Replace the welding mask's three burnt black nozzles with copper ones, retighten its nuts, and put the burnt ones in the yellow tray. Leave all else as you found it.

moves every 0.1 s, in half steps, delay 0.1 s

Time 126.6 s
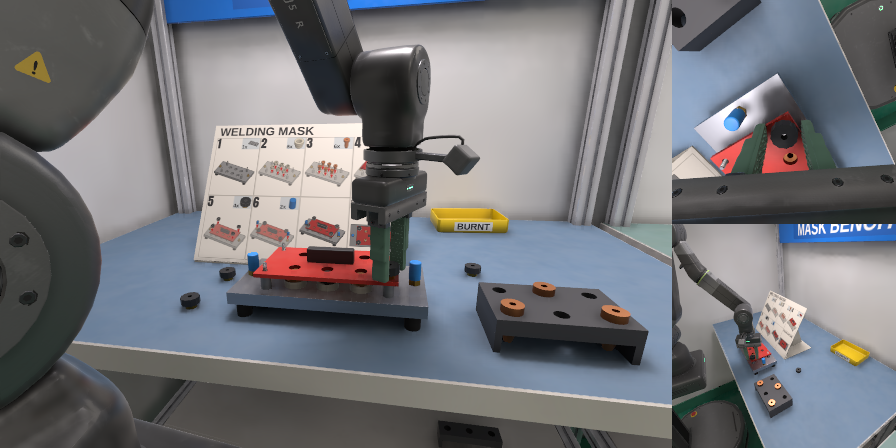C516 R518547355500600500431500428036e479412320

R498498499500618500500
R498498499500600500500
R498500499500578500464
R498500499500544500500
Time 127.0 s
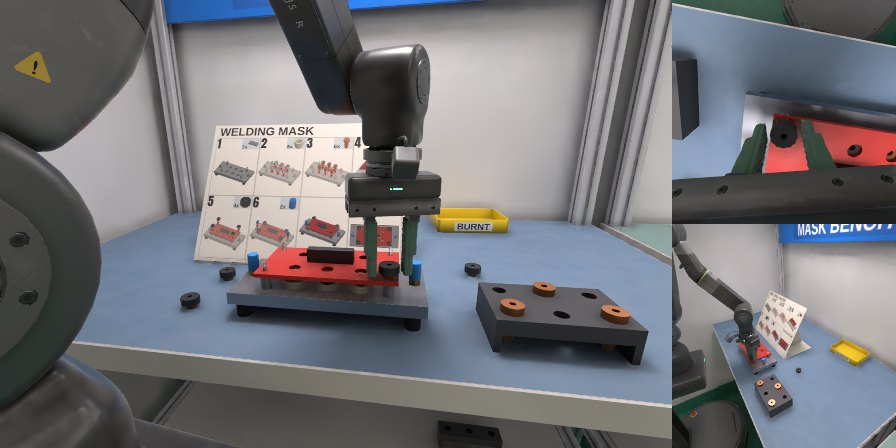C516 R518547355500600500400500499036e479412320

R498500499500516500500
hold
hold
hold
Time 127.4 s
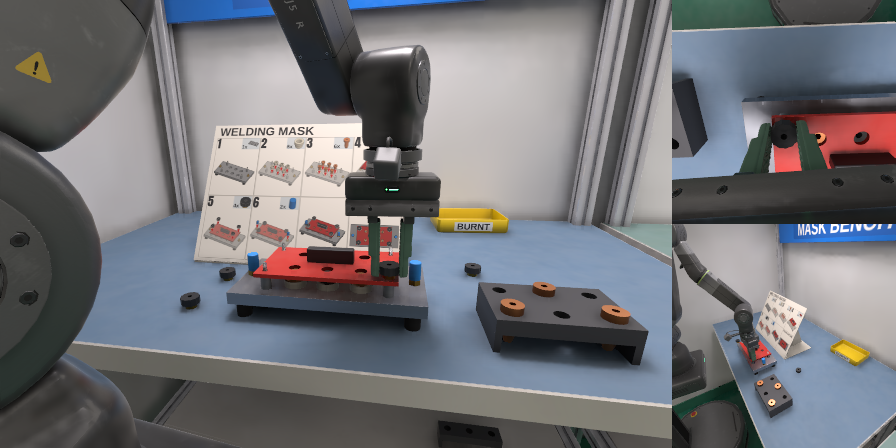C516 R518547355500600500401500512025e479412320

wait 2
R498498499500470500500
R498498499500438500500
R498498499500408500500
R498498499500390500500
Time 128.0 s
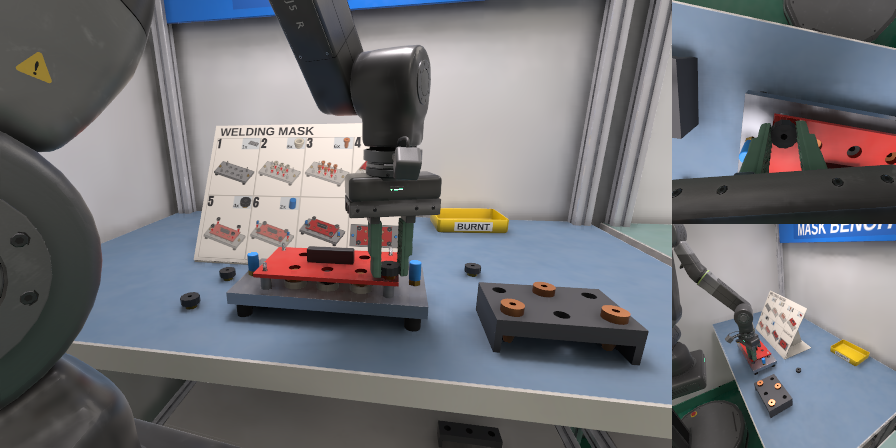C516 R518547355500600500402500482025e479412320

R498498499500382500500
R498498499500380500500
R498498499500378500500
R498498499500378500500
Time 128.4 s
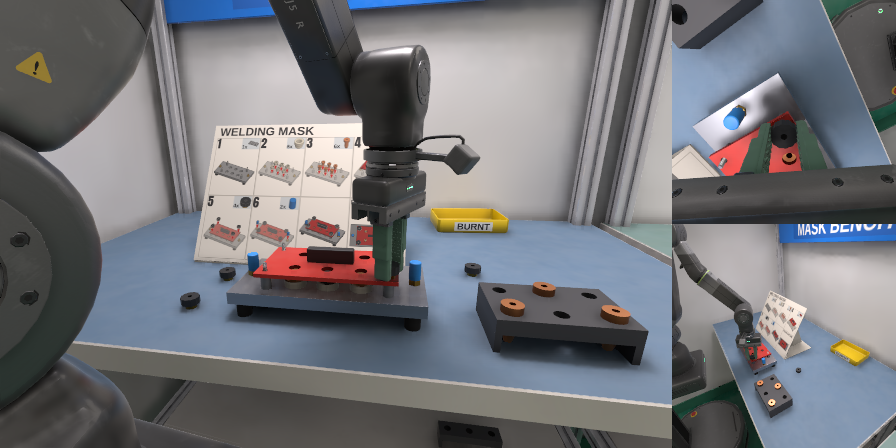C516 R518547355500600500441500419025e479412320

R498498499500378500500
R498498499500380500500
R498498499500380500500
R498498499500378500500
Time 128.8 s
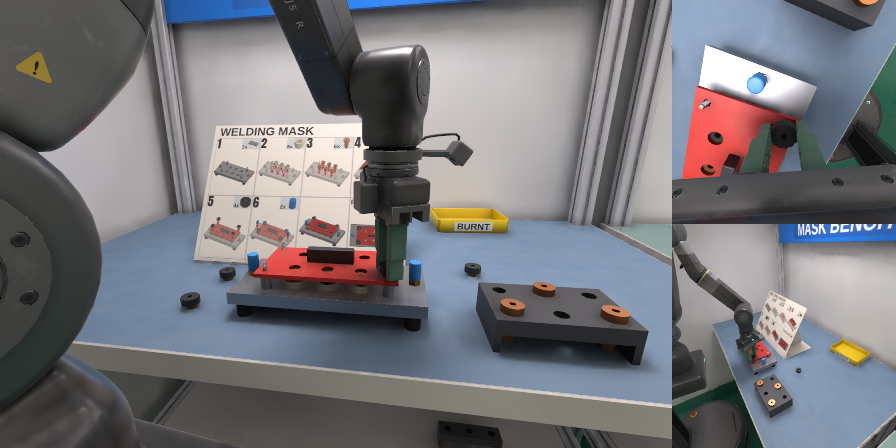C516 R518547355500600500536500407025e479412320

R498498499500378500500
R498498499500378500500
R498498499500378500500
R498498499500380500500
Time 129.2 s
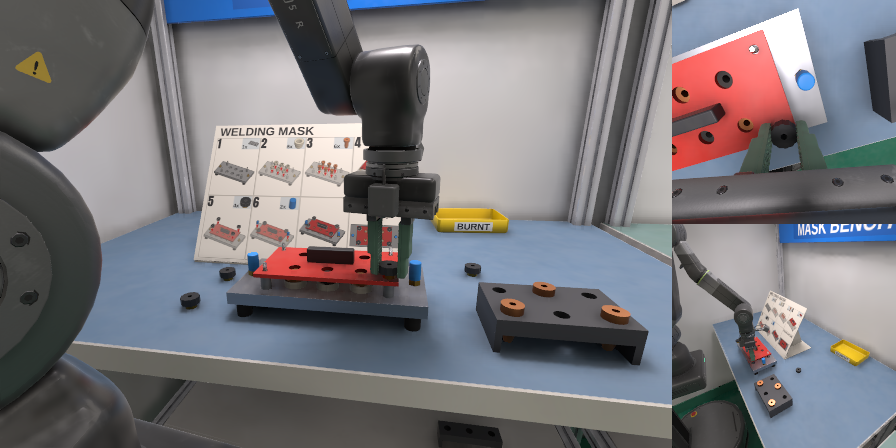C516 R518547355500600500596500470025e479412320

R498498499500380500500
R498498499500378500500
R498498499500378500500
R498498499500380500500
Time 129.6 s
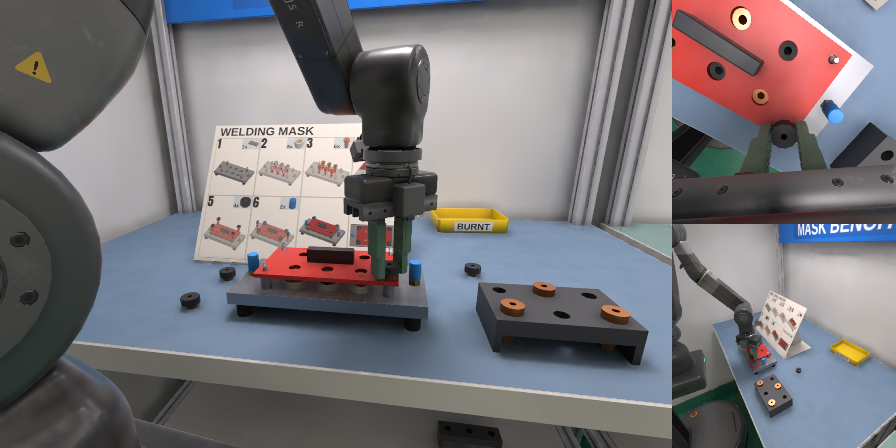C516 R518547355500600500583500556025e479412320

R498498499500380500500
R498498499500378500500
R498498499500378500500
R498498499500382500500
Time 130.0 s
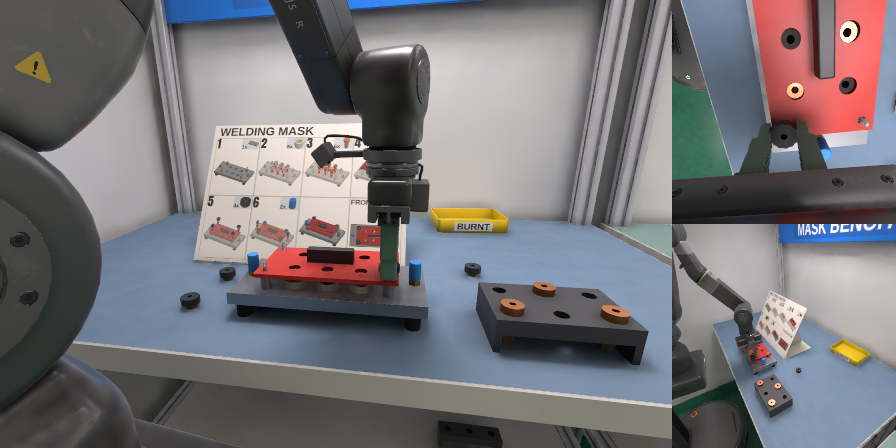C516 R518547355500600500509500600025e478412320

R498498499500398500500
R498498499500422500510
R498498499500456500500
R498498499500484500500
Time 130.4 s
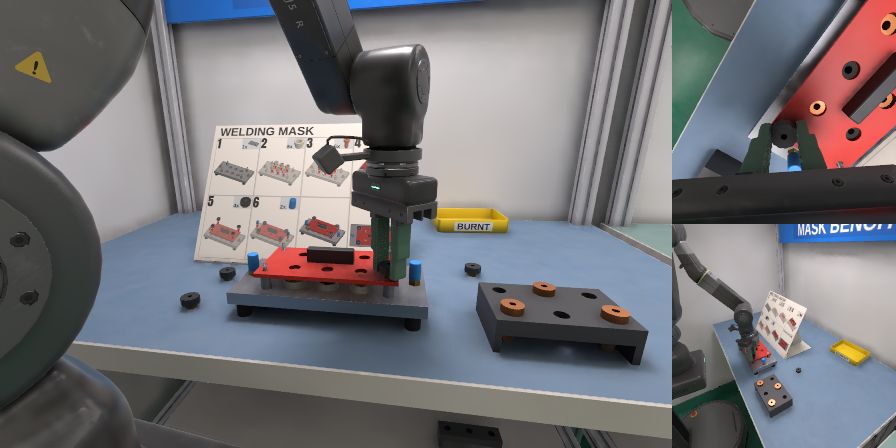C516 R518547355500600500445500584025e478412320

hold
hold
hold
R501500498500530500500
R501500498500564500500
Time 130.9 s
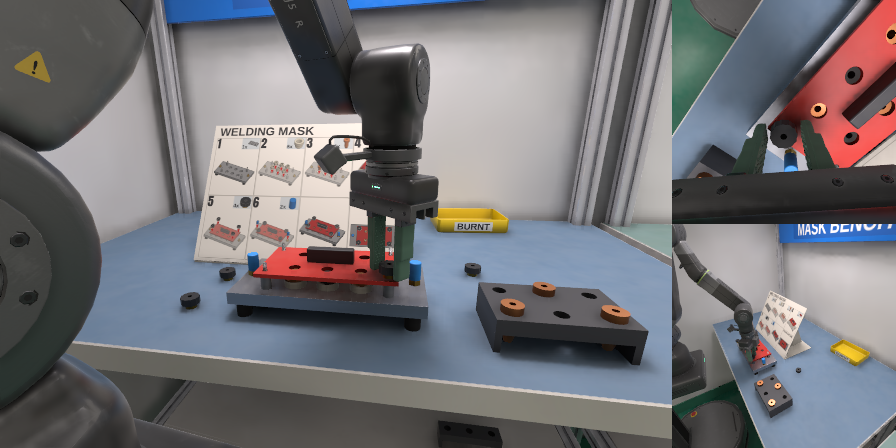C516 R518546355500600500443500582035e478412320

R498498499500592500500
R498498499500610500500
R498500499500618500500
R498500499500620500500
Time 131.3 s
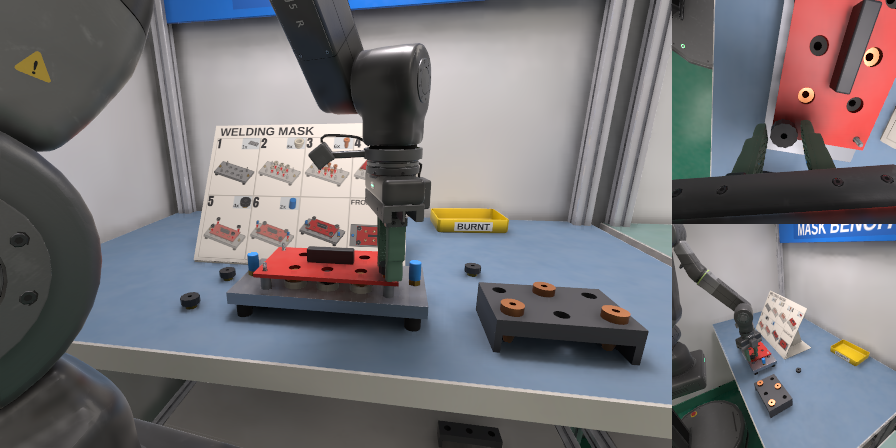C516 R518546355500600500501500600035e479412320

R498498499498622499500
R498498499498622499500
R498500499500620500500
R498500499500620500500
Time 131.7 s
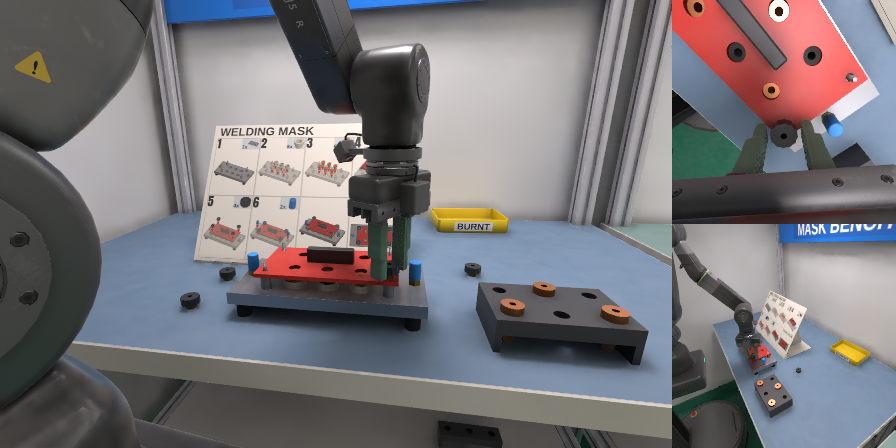C516 R518546355500600499578500562035e478412320

R499498497500622500500
R498498499500622500500
R498500499500620500500
R500500500500620500500
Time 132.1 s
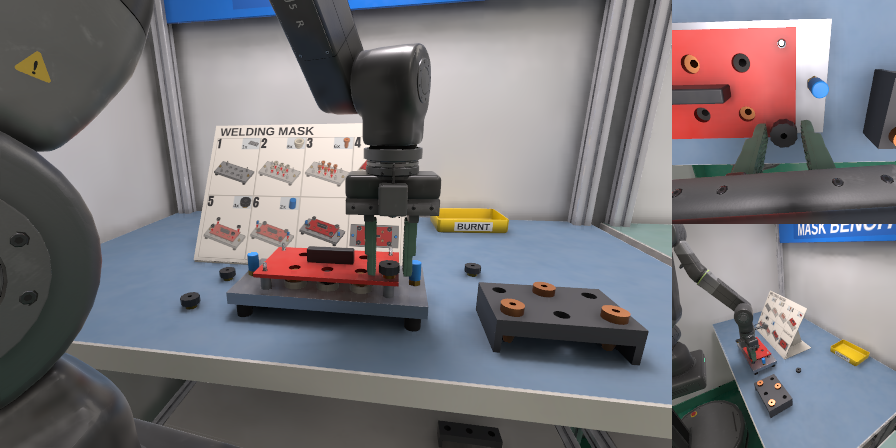C516 R518546355500600500599500489035e479412320

R500498500500622500500
R498498499500622500500
R498500499500620500500
R498500499500620500500
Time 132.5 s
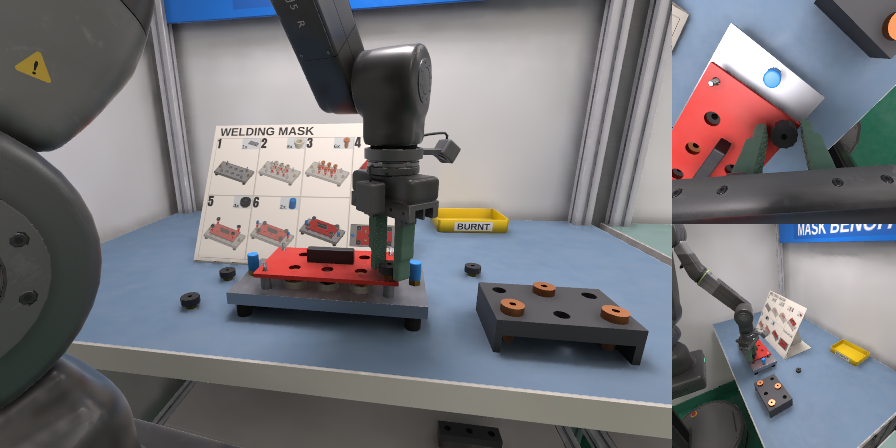C516 R518546355500600500554500416035e479412320

R498498499500622500500
R498498499500622500500
R499500497500620500500
R499500497500620500500
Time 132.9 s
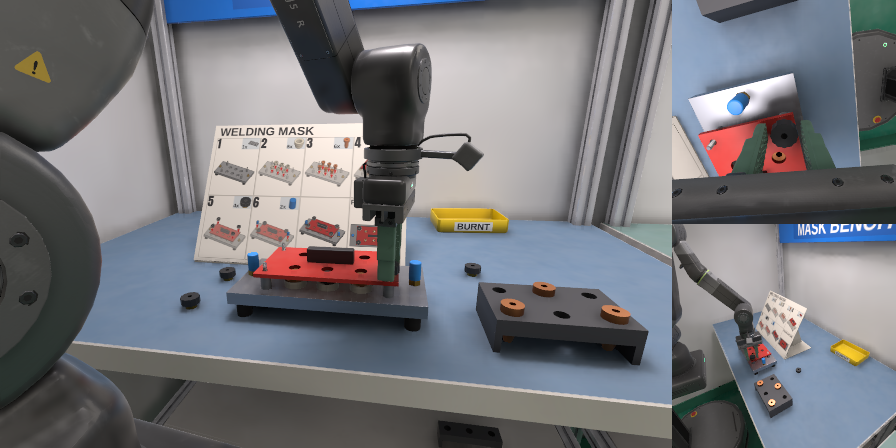C516 R518546355499600500458500409035e479412320

R498498499500622500500
R498498499498618499500
R498500499498600499500
R500500500501578498465
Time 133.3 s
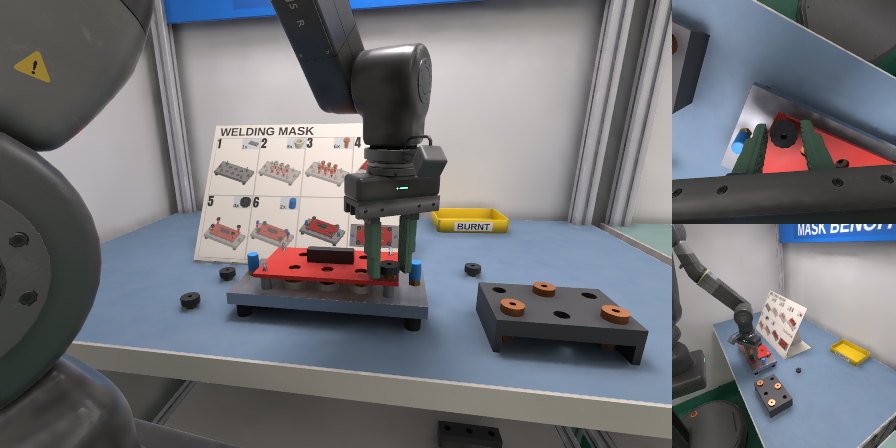C516 R518546355499600500406500465035e479412320

R500498500501546498500
R498498499
hold
hold
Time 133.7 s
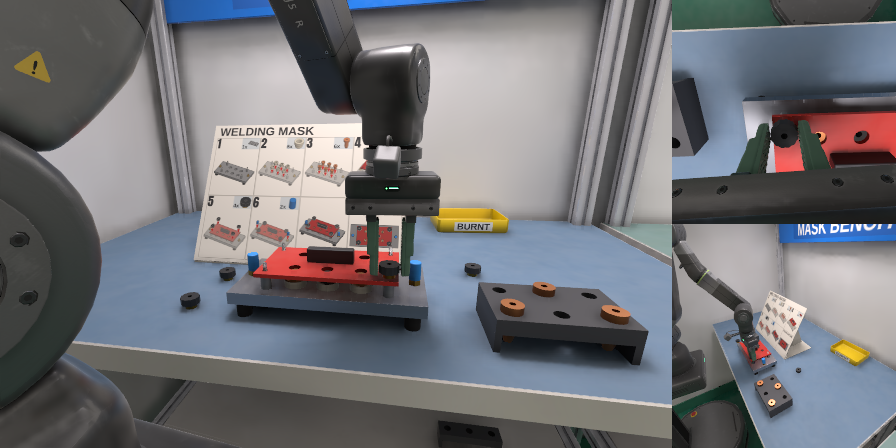C516 R518546355500600500401500512029e478412320

hold
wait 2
R498500499500470500500
R498500499500438500500
R498500499500408500500
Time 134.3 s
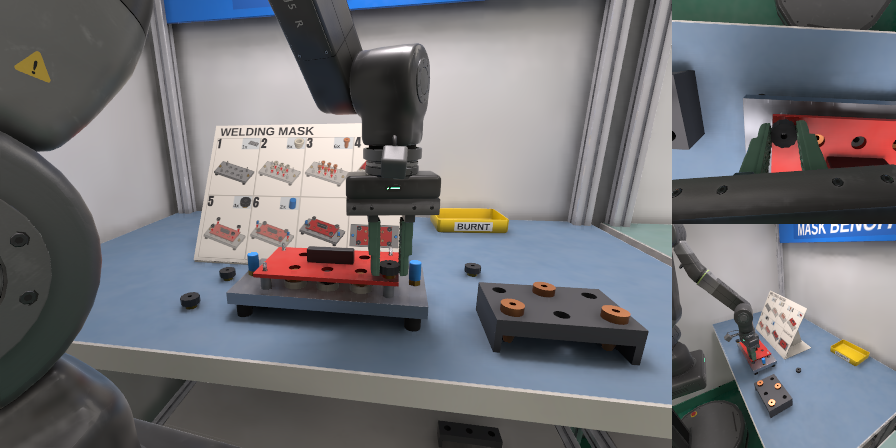C516 R518546355500600500400500497025e478412320

R498500499500390500500
R498500499500382500500
R498500499500380500500
R498500499500378500500
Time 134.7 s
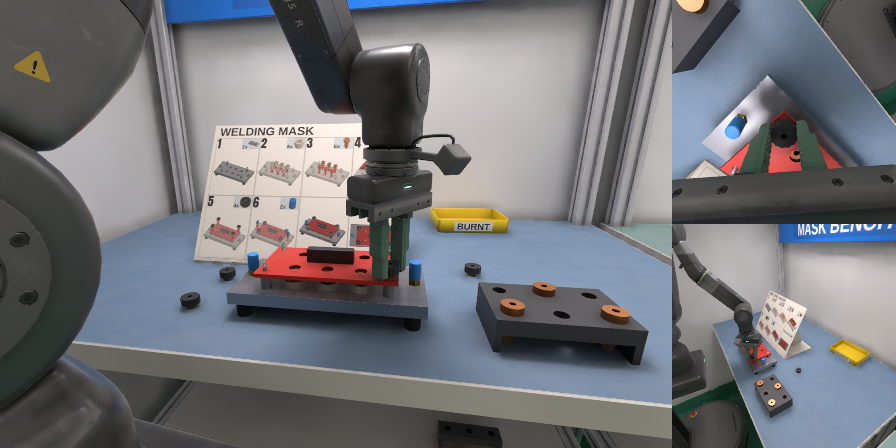C516 R518546355500600500425500434025e478412320

R498500499500378500500
R498500499500378500500
R498500499500378500500
R498500499500380500500
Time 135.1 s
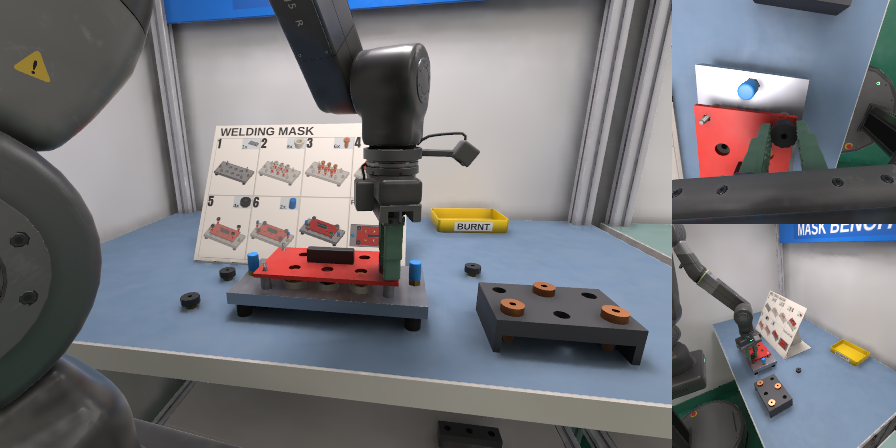C516 R518546355500600500515500401025e478412320

R498500499500380500500
R498500499500378500500
R498500499500378500500
R498500499500380500500
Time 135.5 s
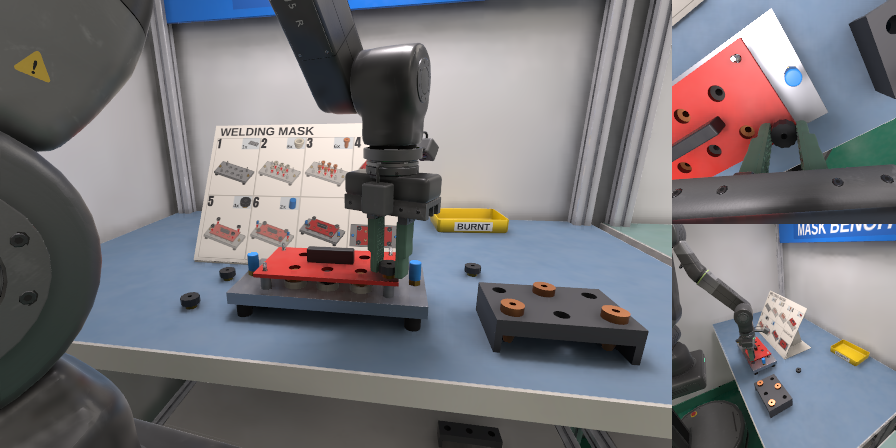C516 R518546355500600500587500450025e478412320

R498500499500380500500
R498500499500378500500
R498500499500378500500
R498500499500378500500
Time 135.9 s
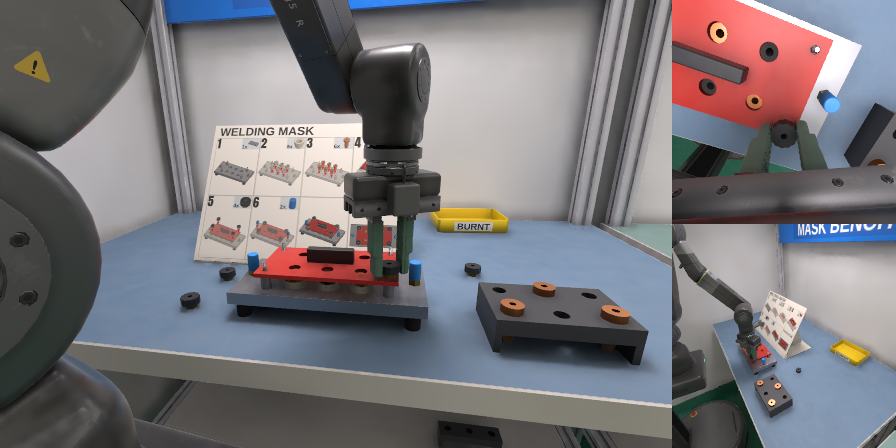C516 R518546355500600500593500536025e478412320

R498500499500378500500
R498500499500380500500
R498500499500380500500
R498500499500378500500
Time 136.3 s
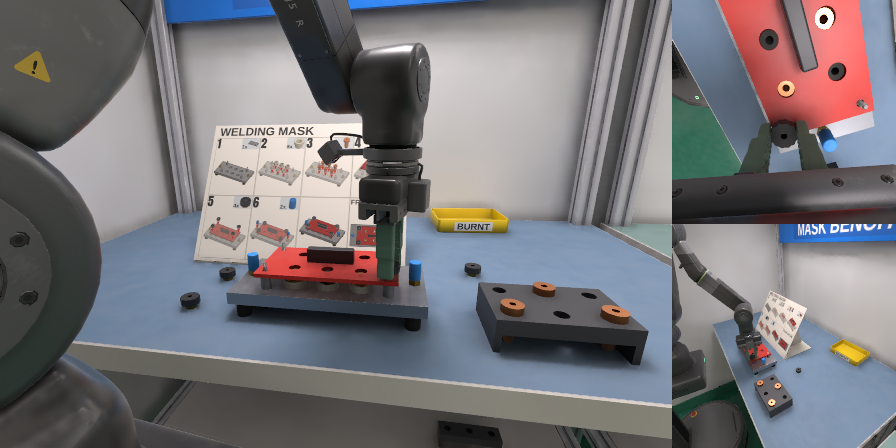C516 R518546355500600500541500591025e478412320

R498500499500382500500
R498500499500398500500
R498500499500422500510
R498500499500456500500
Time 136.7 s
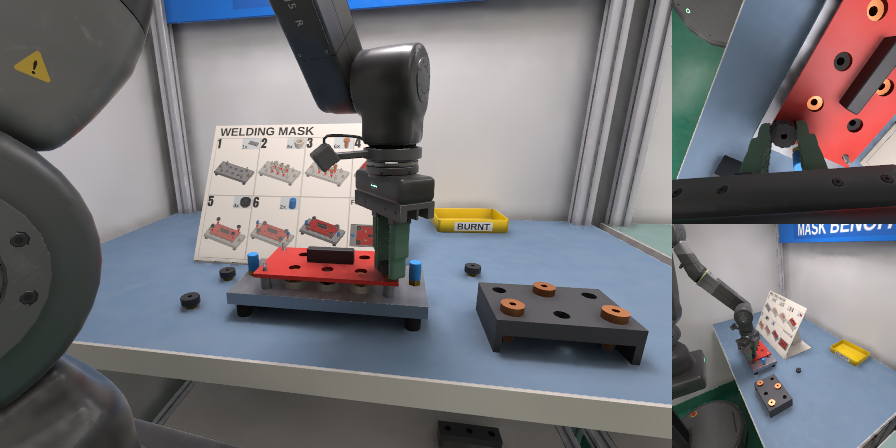C516 R518546355500600500454500589025e478412320

R498500499500484500500
hold
hold
hold
R501498498500530500500
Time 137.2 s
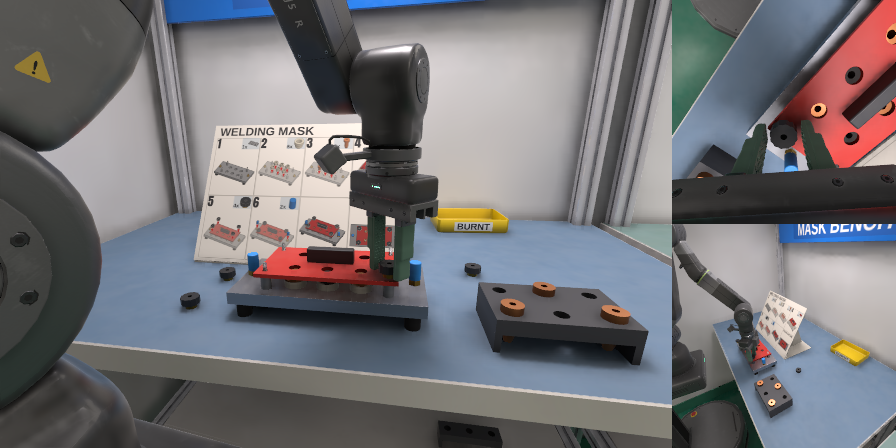C516 R518546355500600500443500582035e478412320

R501498498500562500500
R498498499500592500500
R498500499500610500500
R498500499501618498500
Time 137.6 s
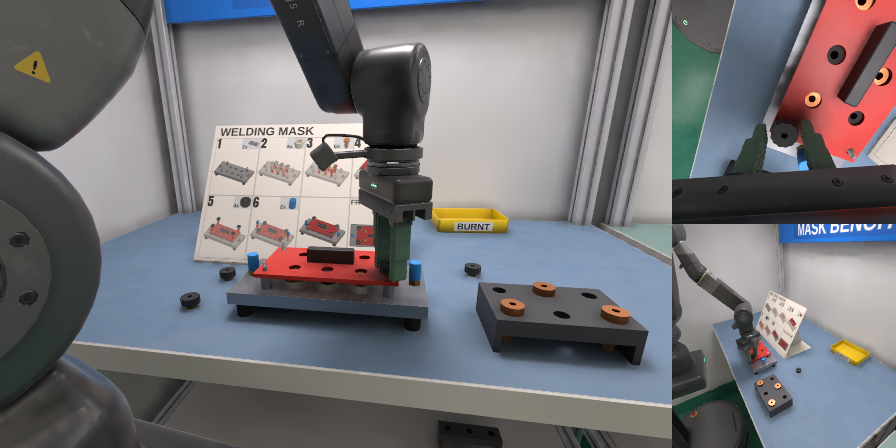C516 R518546355500600500479500598035e478412320

R498500499501622498500
R498498499500622500500
R498498499500620500500
R498500499500620500500
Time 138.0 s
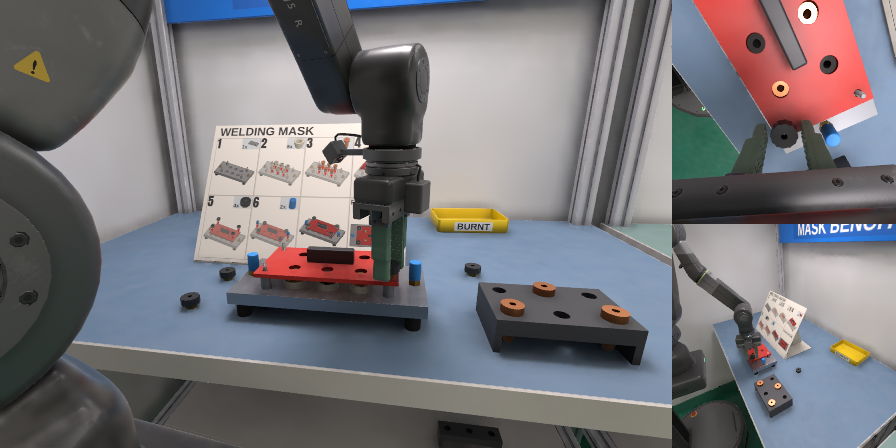C516 R518546355500600500563500578035e478412320

R498500499500622500500
R500498500500622500500
R498498499500620500500
R498500499500620500500
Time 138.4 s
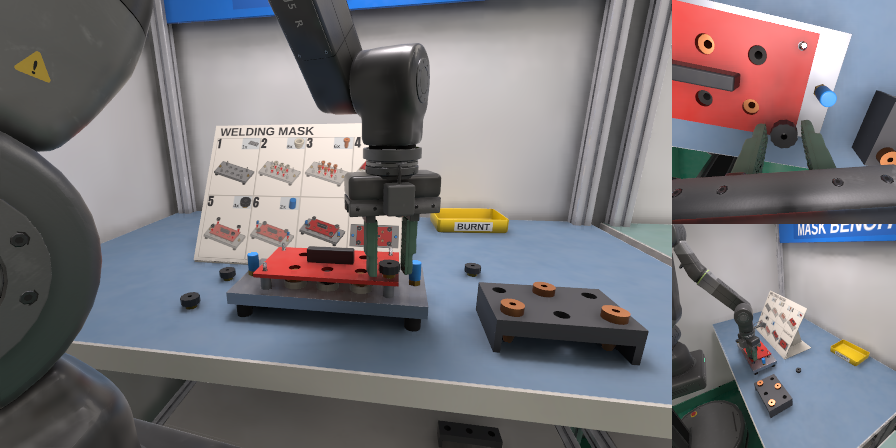C516 R518546355500600500600500500035e478412320

R498500499500622500500
R498498499500622500500
R499498497500622500500
R499500497500620500500
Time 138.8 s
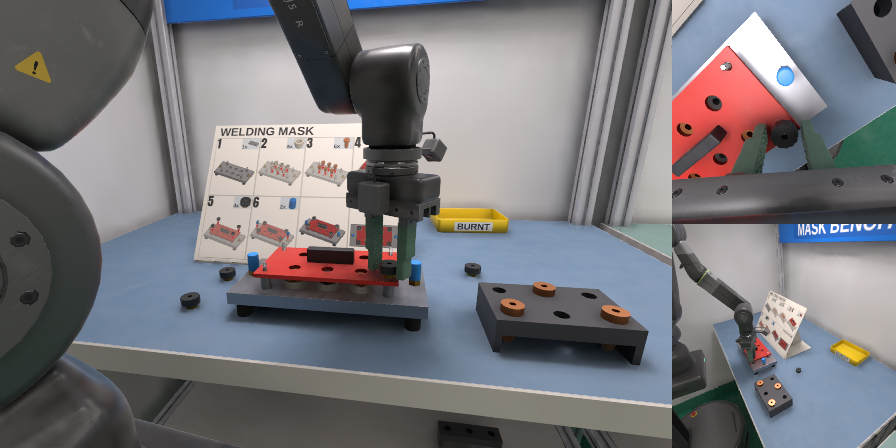C516 R518546355500600500563500422035e478412320

R500500500500620500500
R500498500501622498500
R498498499501622498500
R497500498500620500500
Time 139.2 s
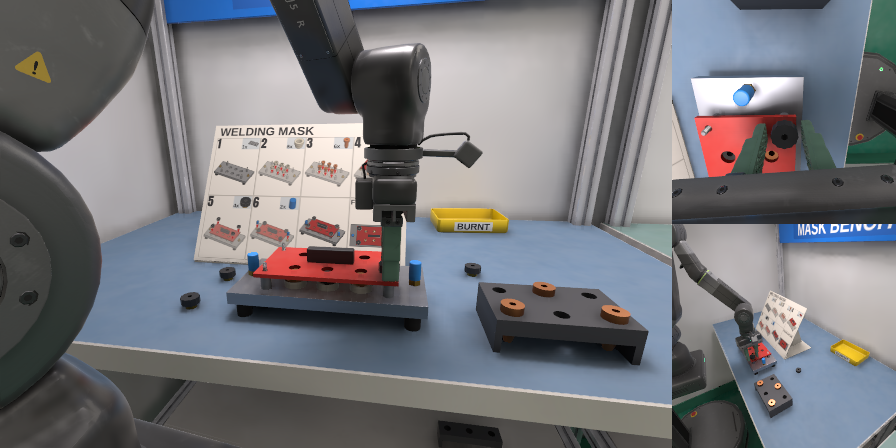C516 R519546355500600500479500402035e478412320

R498500499500620500500
R500498500500622500500
R498498499501618498500
R498500499501600498500
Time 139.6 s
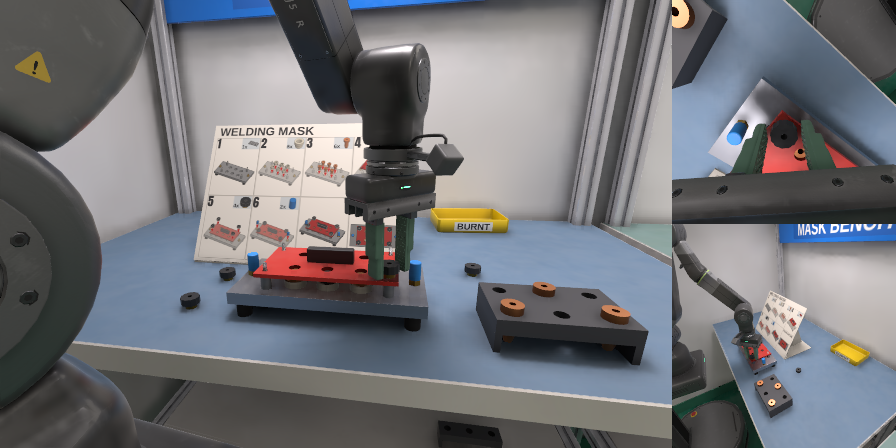C516 R518546355500600500411500455035e478412320

R498500499500578500465
R500498500500546500500
hold
hold
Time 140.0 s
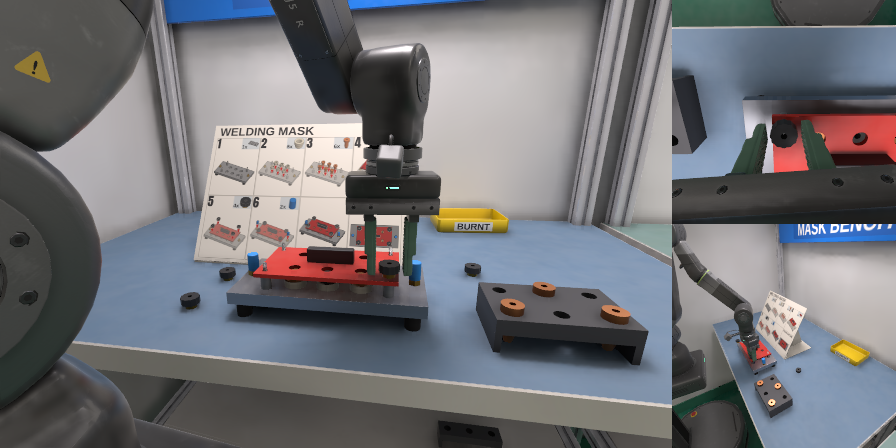C516 R518546355500600500401500511035e478412320

R499500497
hold
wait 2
R499500497500470500500
R499500497500438500500
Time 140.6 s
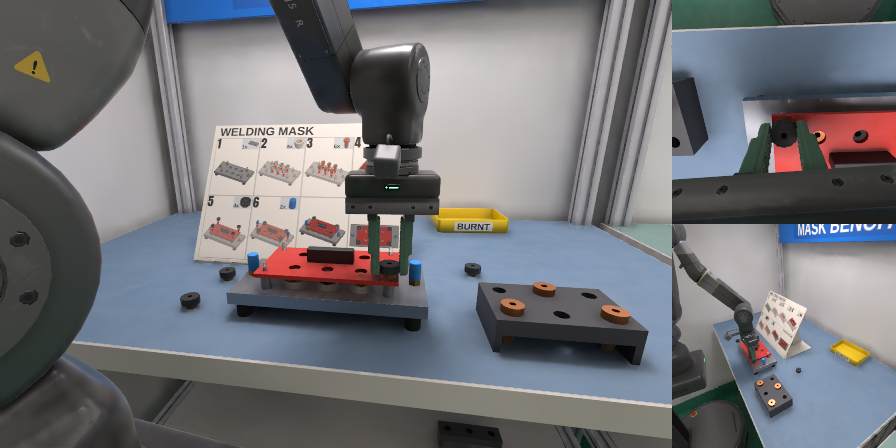C516 R518546355500600500401500512026e478412320

R499500497500408500500
R499500497500388500500
R499500497500380500500
R499500497500378500500
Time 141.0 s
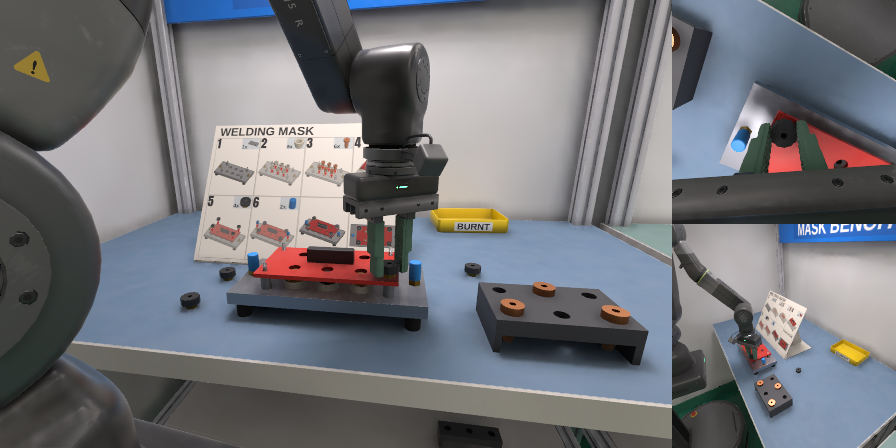C516 R518546355500600500412500453026e478412320

R499500497500378500500
R499500497500376500500
R499500497500376500500
R501500498500378500500
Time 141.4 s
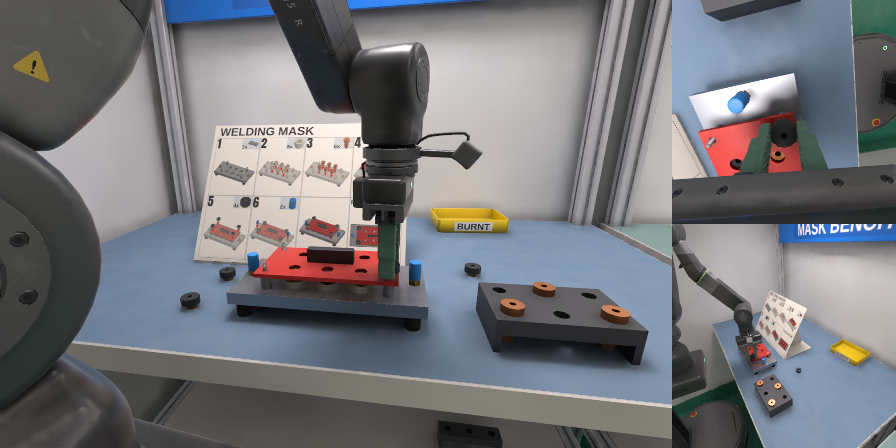C516 R518546355500600500481500402026e478412320

R501500498500380500500
R501500498500378500500
R500500500500378500500
R500500500500378500500
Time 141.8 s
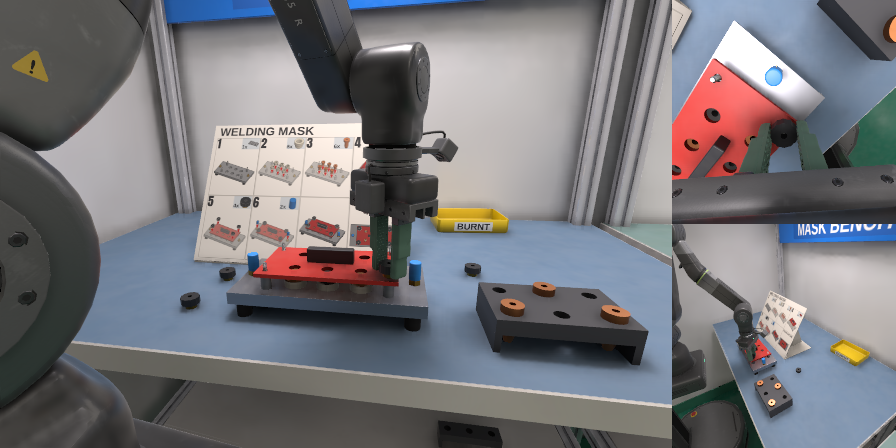C516 R518546355500600500565500424026e478412320

R500500500500380500500
R500500500500380500500
R500500500500378500500
R500500500500378500500
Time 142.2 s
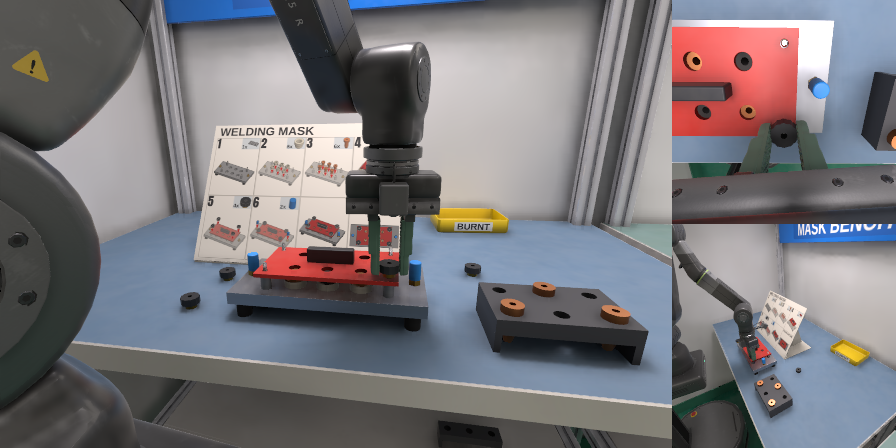C516 R518546355500600500600500492026e478412320

R498500499500378500500
R498500499500380500500
R498500499500380500500
R498500499500378500500
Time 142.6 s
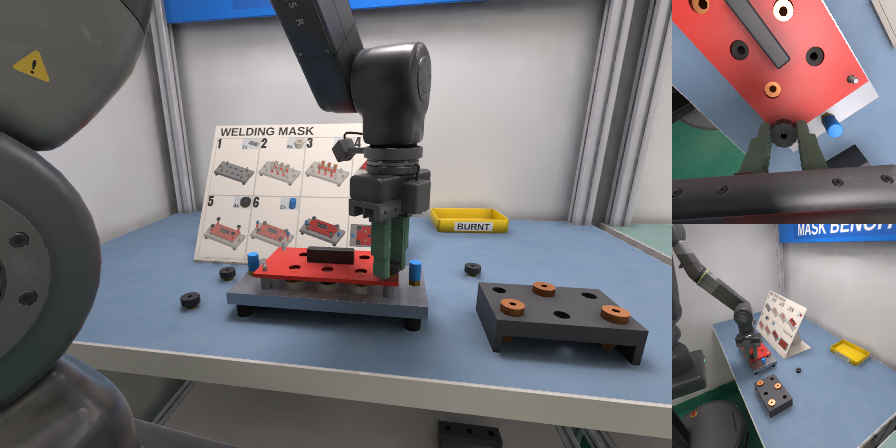C516 R518546355500600500560500580026e478412320

R498500499500378500500
R498500499500382500500
R498500499500398500500
R498500499500422500510
